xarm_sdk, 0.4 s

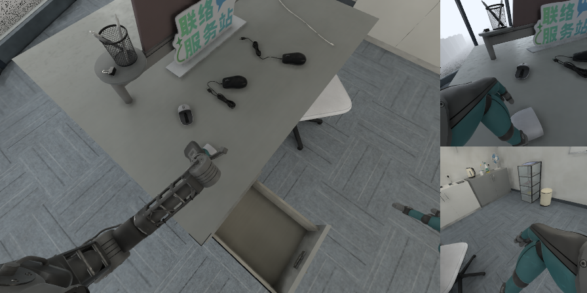R 397 -458 1004, 60 26 -76, 14 -97 -22, 96, tips 15 -12 123, 21 106 124, 4 106 125, -13 107 122. L 471 164 797, 35 -15 -93, -40 -92 0, 44, tips 15 -6 126, 15 -87 127, 6 -44 73, -10 -40 65. Base. Head 16 67. Camera 216 17 1512, 38 11 -92, 28 -96 0
right.set_servo_cartesian([397.3, -457.7, 1004.3, -163.7, -37.8, -1.9])
right.set_gripper_position(850)
right.move_thumb(14.9, -11.9, 123.1)
right.move_index(21.1, 105.6, 124.2)
right.move_middle(3.9, 106.2, 125.3)
right.move_ring(-12.5, 106.7, 121.6)
left.set_servo_cartesian([471.0, 163.6, 797.1, -179.9, -22.1, -23.4])
left.set_gripper_position(392)
left.move_thumb(15.3, -6.0, 125.9)
left.move_index(15.5, -86.9, 127.0)
left.move_middle(6.1, -43.6, 72.9)
left.move_ring(-9.7, -40.4, 64.9)
base.move(0.0, 0.0, 0.0)
head.move(16.5, 66.7)

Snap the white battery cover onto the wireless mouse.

right.set_servo_cartesian([397.2, -457.7, 1004.3, -163.7, -37.8, -1.9])
left.set_servo_cartesian([486.6, 157.1, 767.9, -179.9, -22.1, -23.5])
left.set_gripper_position(382)
left.move_thumb(15.2, 0.8, 124.1)
left.move_index(15.3, -95.2, 125.2)
left.move_middle(6.1, -43.6, 74.6)
left.move_ring(-9.7, -40.4, 66.6)
